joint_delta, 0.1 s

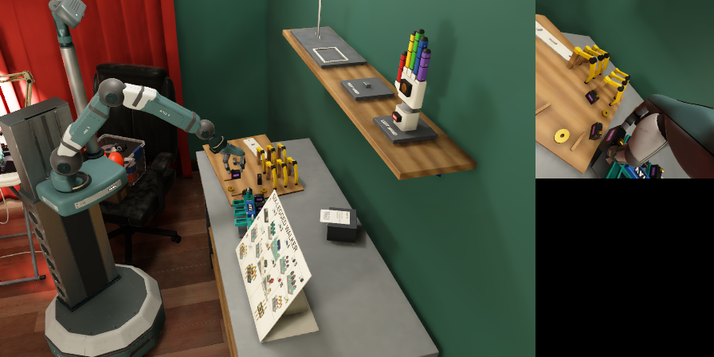R joints -49 33 92 17 -8, 475 489 163, 7 -5 -100, 57 82 0, 21, tips 16 21 124, 15 70 125, 6 45 63. Torso joints 602. Base. Camera 1591 -662 1258, -52 63 -58, 77 64 0

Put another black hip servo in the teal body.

R550508494498500484t502521495i503480494m500500500 B500500500
